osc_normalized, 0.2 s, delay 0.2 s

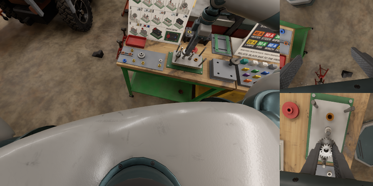R 503 -384 108, 0 0 -100, -91 41 0, 31. L 657 267 294, 0 0 -100, 0 100 0, 128. Head -10 69. Camera 111 -11 548, 35 -6 -93, -17 -98 0

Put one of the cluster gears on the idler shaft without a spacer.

[0.003, 0.004, -0.040, 0.000, 0.000, 0.000, 1.00, 0.000, 0.000, 0.000, 0.000, 0.000, 0.000, -1.00, 0.000, 0.000]
